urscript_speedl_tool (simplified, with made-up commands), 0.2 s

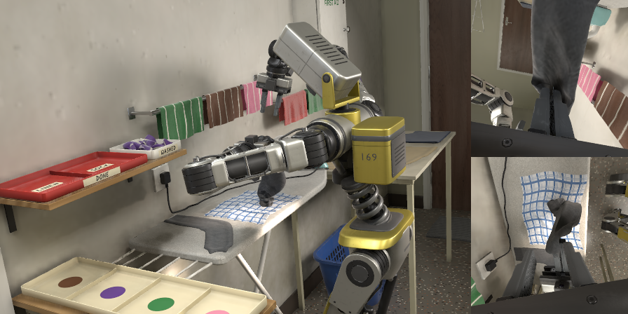R 87 292 1826, -25 97 9, 89 26 -38, 38. L 59 395 1794, 46 0 89, -89 0 46, 3. Base. Camera 1513, -2 24 97, 99 10 0

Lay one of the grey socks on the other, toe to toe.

right: speedl(in_tool([0.067, 0.008, -0.017, 0.23, -0.22, -0.54]), a=5)
right: rq_move(168)
left: speedl(in_tool([0.000, 0.000, 0.000, 0.00, 0.00, 0.00]), a=5)
left: rq_move(255)
set_base([0.000, 0.000, 0.00])
